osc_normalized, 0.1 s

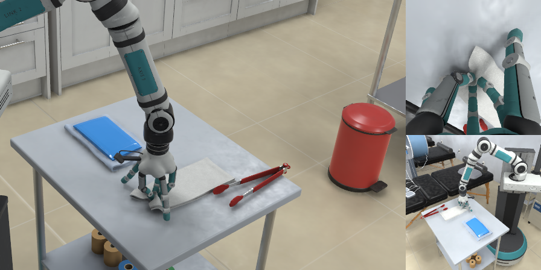R 150 -482 20, 0 0 -100, 70 -72 0, 6, tips 0 -7 146, 95 -31 143, 9 9 147, -9 9 147, -92 -30 144. Camera -1278 -594 1179, 83 0 -55, 6 -99 9

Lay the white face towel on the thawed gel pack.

[0.004, -0.003, 0.000, 0.000, 0.000, 0.000, 0.80, 0.000, 0.000, 0.000, 0.000, 0.000, 0.000, 0.000, 0.000, 0.000, 0.000, 0.000, 0.000, 0.000, 0.000, 0.000]
